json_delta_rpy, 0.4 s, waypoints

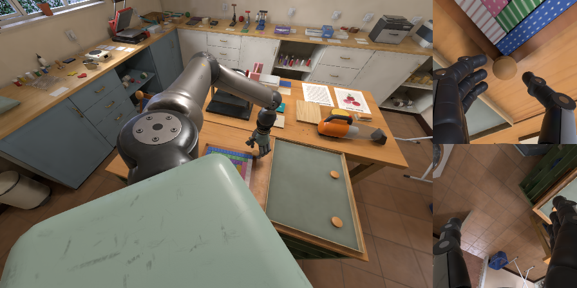R 390 -358 442, 0 0 -100, 0 100 0, 126, tips 0 -75 145, 23 74 147, 0 74 147, -23 74 147. L 494 402 60, 0 -4 -100, -7 100 -4, 51, tips 0 35 145, 23 -33 147, 0 -34 147, -23 -33 147. Base. Head 64 52. Camera 86 68 728, 27 55 -79, 90 -44 0

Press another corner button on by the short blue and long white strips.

{"right": {"position": {"x": -0.5, "y": -0.7, "z": -0.1}, "rotation": {"roll": 0.0, "pitch": -0.1, "yaw": 0.0}}, "left": {"position": {"x": 0.6, "y": -0.8, "z": 24.9}, "grip": 0.42, "thumb": {"thumb_x": 0.0, "thumb_y": 0.7, "thumb_z": 0.1}, "index": {"index_x": 0.0, "index_y": -0.6, "index_z": 0.4}, "middle": {"middle_x": 0.0, "middle_y": 0.2, "middle_z": 0.0}, "ring": {"ring_x": 0.0, "ring_y": -1.0, "ring_z": 0.0}}, "base": {"forward": 0.6, "left": -0.4, "turn_left": 0.0}, "head": {"pan": -0.1, "tilt": 0.0}}
